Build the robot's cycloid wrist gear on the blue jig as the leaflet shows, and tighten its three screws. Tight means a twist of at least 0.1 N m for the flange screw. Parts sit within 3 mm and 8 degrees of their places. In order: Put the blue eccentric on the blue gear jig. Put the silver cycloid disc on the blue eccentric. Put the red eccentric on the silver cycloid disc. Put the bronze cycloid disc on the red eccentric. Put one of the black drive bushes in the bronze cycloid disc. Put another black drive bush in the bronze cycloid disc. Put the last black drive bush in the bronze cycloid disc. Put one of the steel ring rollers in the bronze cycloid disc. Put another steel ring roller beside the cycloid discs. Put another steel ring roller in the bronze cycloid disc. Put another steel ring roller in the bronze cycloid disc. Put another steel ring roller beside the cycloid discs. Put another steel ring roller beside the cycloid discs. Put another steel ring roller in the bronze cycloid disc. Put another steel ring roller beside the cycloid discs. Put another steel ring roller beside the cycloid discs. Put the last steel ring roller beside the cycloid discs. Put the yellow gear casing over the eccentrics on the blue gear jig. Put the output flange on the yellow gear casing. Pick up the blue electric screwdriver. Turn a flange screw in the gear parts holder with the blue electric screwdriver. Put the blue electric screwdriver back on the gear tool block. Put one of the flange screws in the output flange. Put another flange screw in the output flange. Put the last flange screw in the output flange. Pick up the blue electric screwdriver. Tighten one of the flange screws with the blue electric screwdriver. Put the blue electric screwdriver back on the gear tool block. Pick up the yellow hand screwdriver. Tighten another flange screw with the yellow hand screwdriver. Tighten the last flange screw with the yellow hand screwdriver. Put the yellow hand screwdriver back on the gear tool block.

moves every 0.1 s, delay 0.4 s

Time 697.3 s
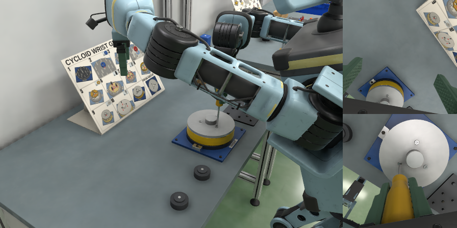C533 R537628469499600500470500595027e572584537 L461599472500600500492500600109e497560406

R500505500
hold
R500506500500504499500
R500506500500508499500
R501506500500513500500
R501505500500517500500
R500505500500521499500
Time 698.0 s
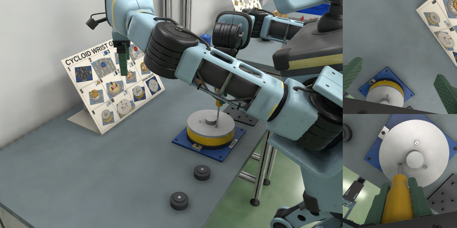C533 R537628469499600500472500596027e572584537 L461599472500600500492500600109e497560406

R500506500500521499500
R500506500500514499500
hold
hold
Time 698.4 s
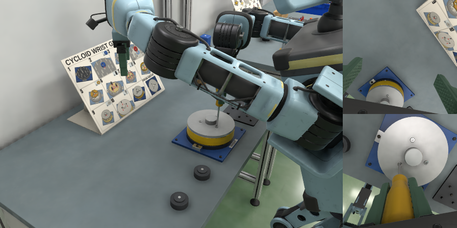C533 R537628469499600500496500600027e571583537 L461599472500600500492500600109e497560406

hold
R500508500
R500511500
R500513500
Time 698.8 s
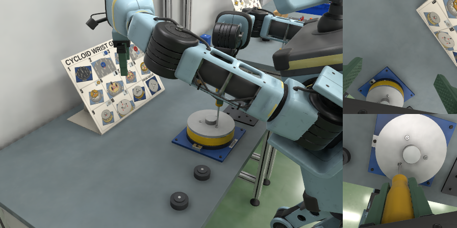C533 R537628469500600500508500600027e571583537 L461599472500600500492500600109e497560406

R501514500500501500500
R500514500500506499500
R500514501499512499500
R500514501499520499500
R500514500500525499500
R500514500500528499500
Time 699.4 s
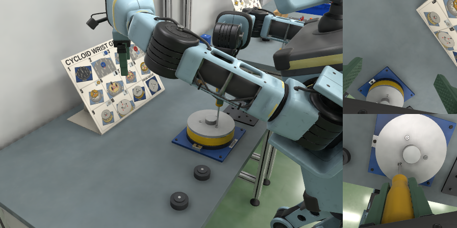C533 R537628469499600501509499600027e571583537 L461599472500600500492500600109e497560406

R500514500500528499500
R500514501499528499500
R500514501499528499500
R500514500500529499500
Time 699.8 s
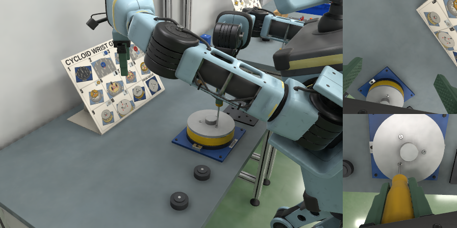C533 R537628469499600501539500592027e571583537 L461599472500600500492500600109e497560406

R500514500500529499500
R500514500500528499500
R501514501499528500500
R501514501499528500500
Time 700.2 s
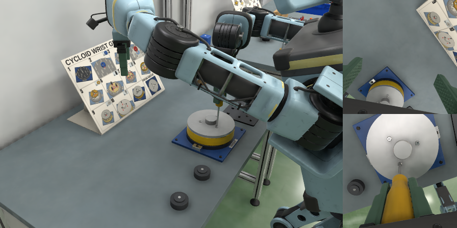C533 R537628469499600500573501568027e571582537 L461599472500600500492500600109e497560406

R500514501499529499500
R499514500500529498500
R500515499500528499500
R500515500500528499500
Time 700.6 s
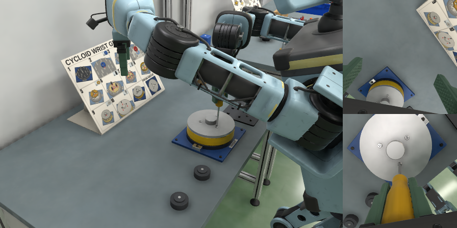C533 R537628469498600500594501533027e572582537 L461599472500600500492500600109e497560406

R500514501499528499500
R500514501499529499500
R500514501499529499500
R500515500500528499500
